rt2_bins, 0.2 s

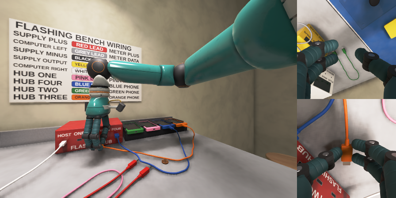R 496 -177 44, 0 0 -100, -66 76 0, 12, tips 0 -15 145, 12 15 146, -12 14 146. L 336 436 235, 19 9 -98, -44 90 0, 24, tips 0 21 146, 12 -20 147, -12 -20 147. Base. Head -45 0. Camera 162 -64 185, 71 -71 0, -71 -71 0

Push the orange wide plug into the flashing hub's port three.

0 130 125 130 128 128 100 255 128 128 128 128 128 128 128 128 128 128 128 128 128 128 128 207 128 128 128 128 128 128 128 128 128 128 128 128 128 128
